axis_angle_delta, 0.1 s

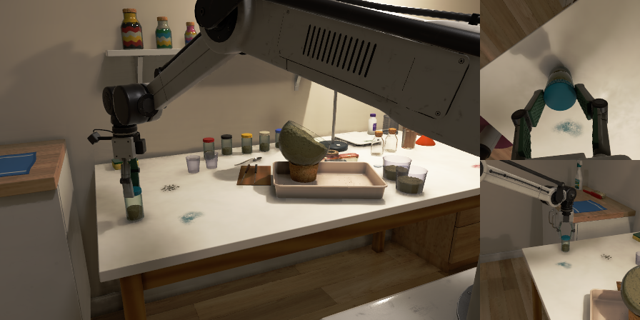R 887 298 87, 0 0 -100, 93 -37 0, 48. Camera -87 360 455, 89 -35 -30, -37 -93 -2

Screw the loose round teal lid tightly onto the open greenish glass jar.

position: 0.0 0.0 -0.5; rotation: -0.01 0.00 -1.00 0.3; gripper: 3.8
